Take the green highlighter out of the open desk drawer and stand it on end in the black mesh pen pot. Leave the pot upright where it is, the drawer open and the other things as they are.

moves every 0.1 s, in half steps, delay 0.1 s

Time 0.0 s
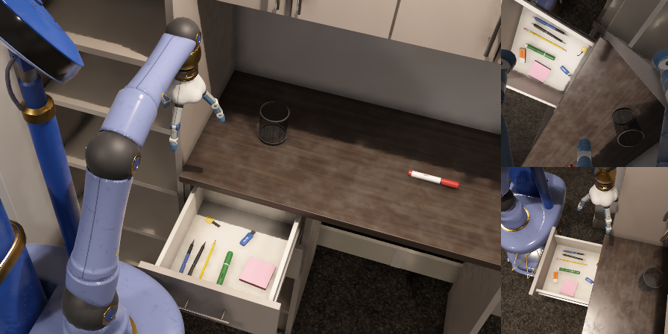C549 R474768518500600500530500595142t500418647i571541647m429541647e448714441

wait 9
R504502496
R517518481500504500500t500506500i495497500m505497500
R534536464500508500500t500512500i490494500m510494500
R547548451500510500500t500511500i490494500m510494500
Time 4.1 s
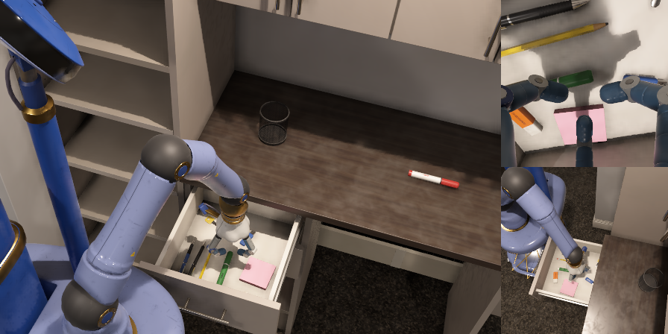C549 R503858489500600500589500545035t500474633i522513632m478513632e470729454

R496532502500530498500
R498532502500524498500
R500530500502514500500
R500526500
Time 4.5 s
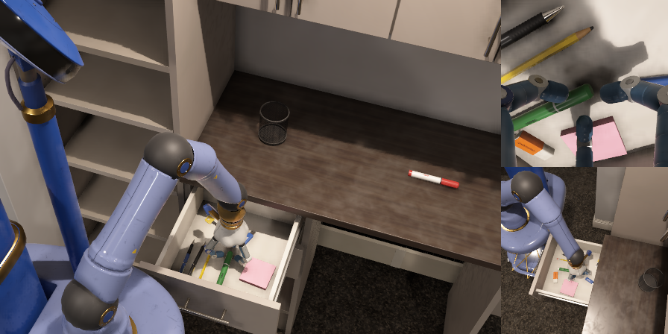C549 R502866490500600499597500525035t500474633i522513632m478513632e470734459

R500514502500500500500
hold
hold
hold
Rt500506500i496498500m504498500
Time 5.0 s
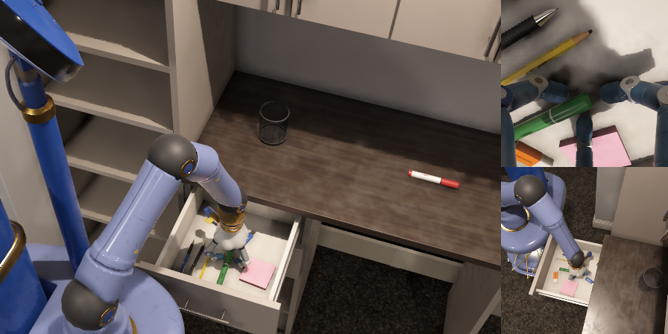C549 R502868490500600500597500524035t500474633i522513632m478513632e472736461

hold
Rt500506500
Rt500504500i496498500m504498500
Ri496498500m504498500
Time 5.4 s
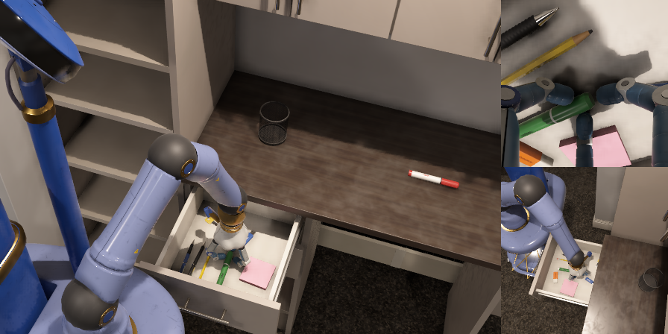C549 R502868490500600500597500524026t500480633i519511632m481511632e472736461

Rt500503500i496498500m504498500
Rt500503500i496498500m504498500
Rt500504500i496498500m504497500
Rt500499499i496497500m499500500
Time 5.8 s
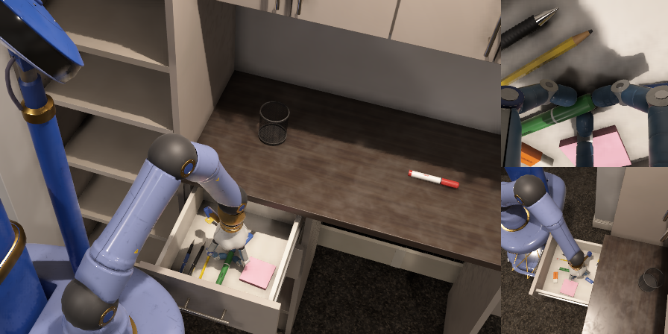C549 R502868490500600500597500524018t500483633i514509632m485509633e472736461

Rt500501498i499499498m502498498
Rt500503497i496498496m505497496
Rt500506497i495497496m508495495
hold
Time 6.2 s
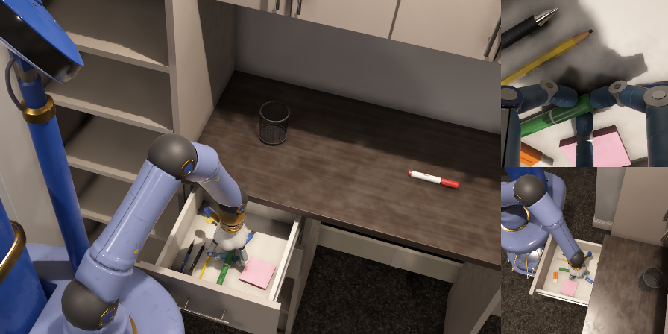C549 R502868490500600500597500524016t500484632i513507631m486509632e472736461

R500488498
R500466500
R500442500502500500500
R502422500504500498500
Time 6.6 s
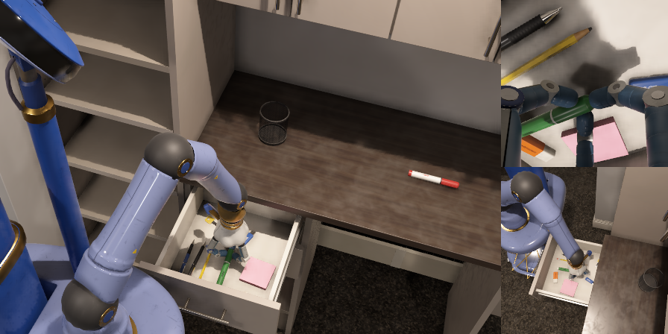C549 R502863490500600500597500524015t500484632i512507631m486509632e470734459

R502408498510500497500
R500400500516500497500
R502398500518500495500
R502398500520500495500
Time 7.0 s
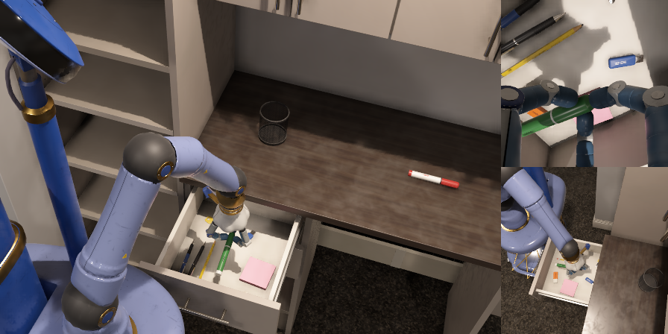C549 R503842490503599510597495524015t500484632i512507631m486509632e463722447

R504398502520500495500
R504398508522500495500
R505400516522500495500
R507404524522500495500i496499498m506494496
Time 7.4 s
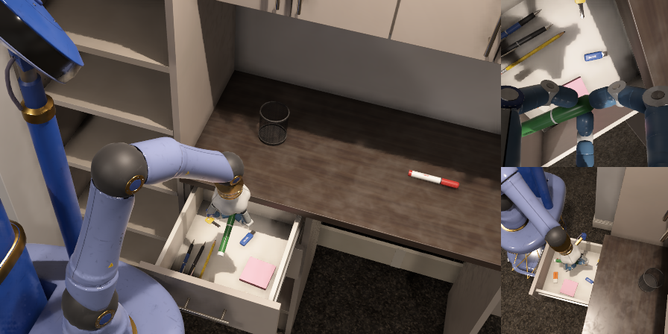C549 R503819491508596526596486523015t500484632i512507631m486509632e452712431

R510408531524500493500
R514412539524500493500
R519416549524500495500
R523422555524500495500
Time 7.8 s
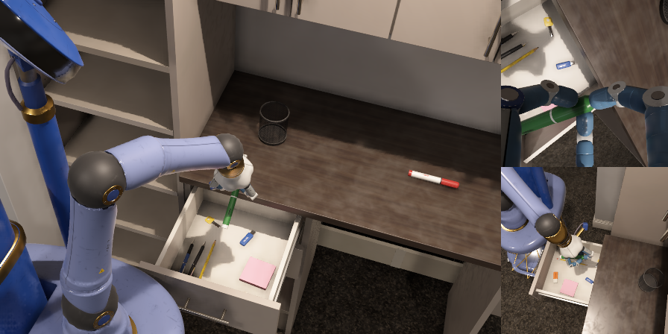C549 R506798500513590542595477519015t500484632i512507631m486508632e445709423

R528428562524500493500
R530434570524500493500
R533442578524500493500
R533448582524500493500m506494494
